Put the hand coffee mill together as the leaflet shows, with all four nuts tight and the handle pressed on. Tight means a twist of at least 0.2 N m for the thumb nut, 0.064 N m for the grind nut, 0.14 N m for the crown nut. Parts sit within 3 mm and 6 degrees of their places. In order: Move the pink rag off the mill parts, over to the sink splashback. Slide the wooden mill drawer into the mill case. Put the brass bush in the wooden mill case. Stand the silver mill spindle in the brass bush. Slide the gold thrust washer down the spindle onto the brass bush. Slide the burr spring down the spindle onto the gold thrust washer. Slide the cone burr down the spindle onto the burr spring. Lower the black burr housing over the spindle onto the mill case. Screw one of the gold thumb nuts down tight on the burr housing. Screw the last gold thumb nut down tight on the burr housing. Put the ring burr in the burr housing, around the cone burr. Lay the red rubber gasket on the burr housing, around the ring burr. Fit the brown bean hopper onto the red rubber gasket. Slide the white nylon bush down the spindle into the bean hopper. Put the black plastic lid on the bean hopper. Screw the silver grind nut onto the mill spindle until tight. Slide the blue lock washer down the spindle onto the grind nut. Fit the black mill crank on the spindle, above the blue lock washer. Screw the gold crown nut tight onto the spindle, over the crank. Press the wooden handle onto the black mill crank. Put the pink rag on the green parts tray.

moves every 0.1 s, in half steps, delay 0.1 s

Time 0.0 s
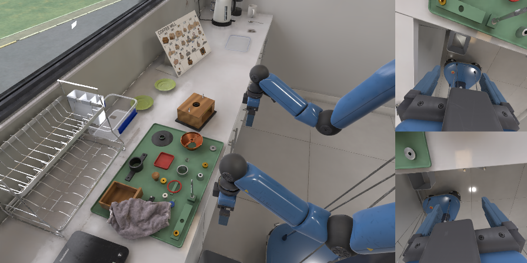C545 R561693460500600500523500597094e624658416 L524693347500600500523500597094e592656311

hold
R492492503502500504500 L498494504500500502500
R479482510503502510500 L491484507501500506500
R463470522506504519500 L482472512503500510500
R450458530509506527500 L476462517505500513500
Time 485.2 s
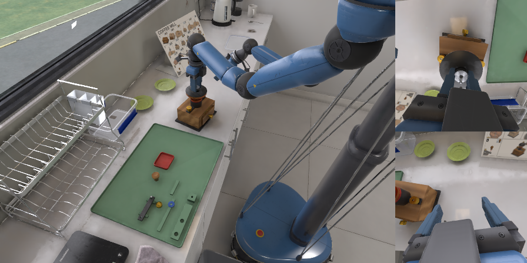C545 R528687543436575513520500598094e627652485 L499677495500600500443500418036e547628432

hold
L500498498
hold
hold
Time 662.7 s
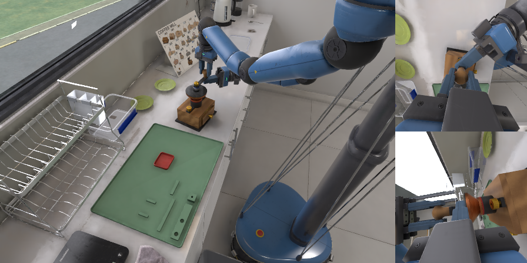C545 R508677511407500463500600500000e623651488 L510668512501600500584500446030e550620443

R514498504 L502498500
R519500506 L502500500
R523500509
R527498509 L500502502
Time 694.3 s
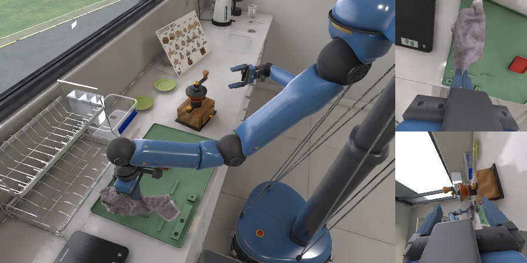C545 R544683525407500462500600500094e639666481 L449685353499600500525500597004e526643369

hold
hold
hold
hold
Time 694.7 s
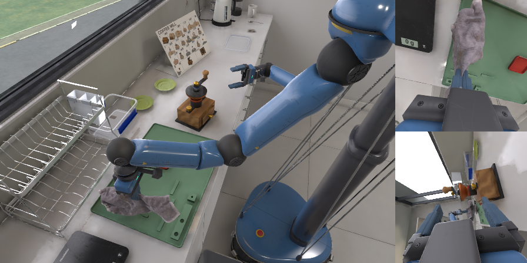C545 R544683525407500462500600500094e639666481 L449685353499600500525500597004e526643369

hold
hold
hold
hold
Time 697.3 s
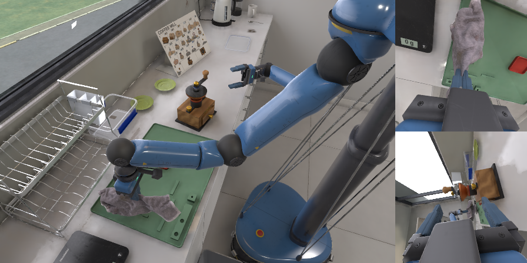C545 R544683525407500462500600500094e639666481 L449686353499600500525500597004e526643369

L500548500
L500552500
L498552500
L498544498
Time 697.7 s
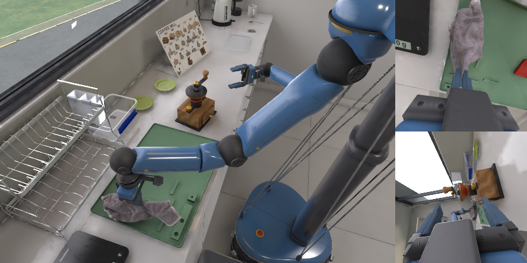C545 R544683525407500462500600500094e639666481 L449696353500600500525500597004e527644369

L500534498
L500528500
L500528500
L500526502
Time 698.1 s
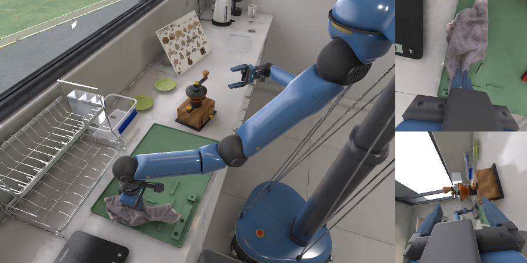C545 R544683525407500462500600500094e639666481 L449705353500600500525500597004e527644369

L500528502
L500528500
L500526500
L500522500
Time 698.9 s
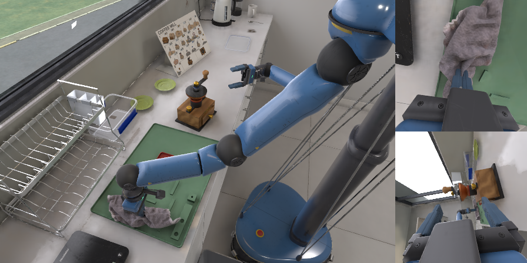C545 R544683525407500462500600500094e639666481 L449715353499600500525500597004e527643369

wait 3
L500500500500500500540
L500500500500500500540
L500500500500500500540
L500498500500500500540
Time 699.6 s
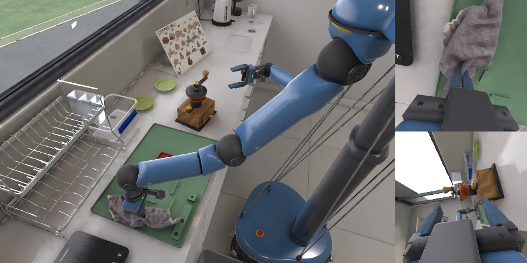C545 R544683525407500462500600500094e639666481 L449715353499600500525500597014e526643369

L500498500500500500540
L500500500500500500528
hold
hold
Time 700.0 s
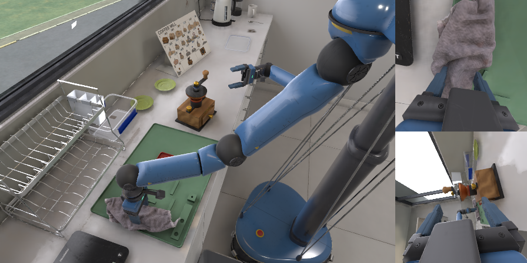C545 R544683525407500462500600500094e639666481 L449715353500600500525500597064e526643369

hold
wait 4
L500492500500500500504
L500482500500500500503
L500474500
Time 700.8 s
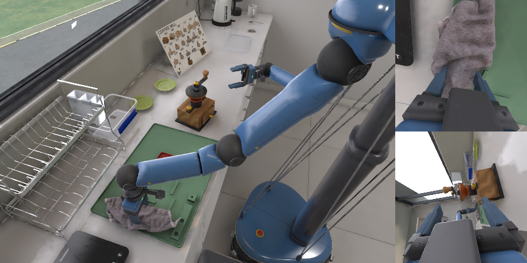C545 R544683525407500462500600500094e639666481 L448714353499600500525500597064e526643369

L500468500500500500505
L502464500
L502464498500500500507
L504460498
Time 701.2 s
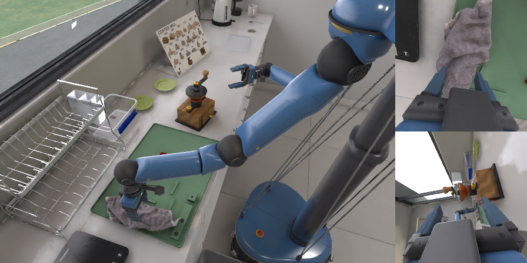C545 R544683525407500462500600500094e639666481 L449708353499600500525500597067e527644369

L504454500502500500515
L506450499
L508446497500500500508
L509444495
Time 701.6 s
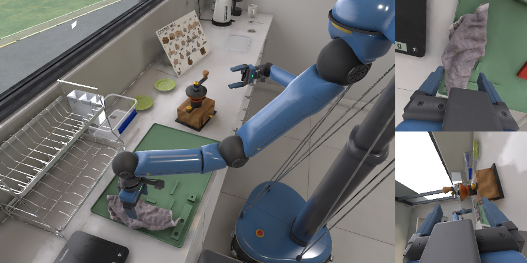C545 R544683525407500462500600500094e639666481 L449698353499600501525500597082e528645369

L509446495500500498504
L506454497
L504466498
L502482500
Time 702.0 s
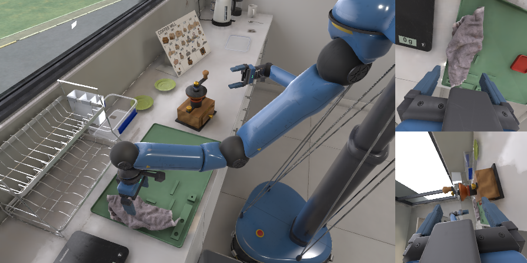C545 R544683525407500462500600500094e639666481 L451685352499600501525500597094e528644368

hold
L500498500
hold
hold
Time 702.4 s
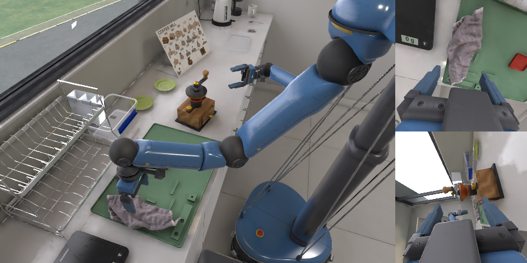C545 R544683525407500462500600500094e639666481 L451684352499600501525500597094e528644368

hold
hold
hold
hold
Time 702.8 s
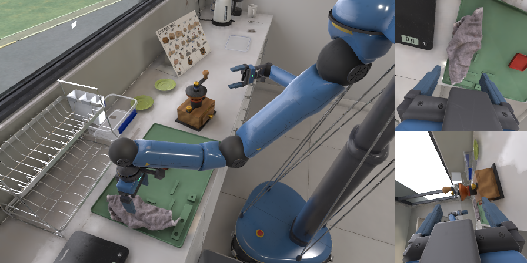C545 R544683525407500462500600500094e639666481 L451684352499600501525500597094e528644368

hold
hold
hold
hold
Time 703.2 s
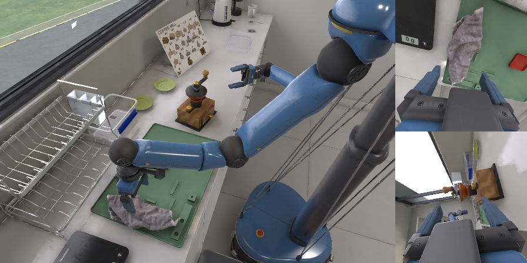C545 R544683525407500462500600500094e639666481 L451684352499600501525500597094e528644368

done
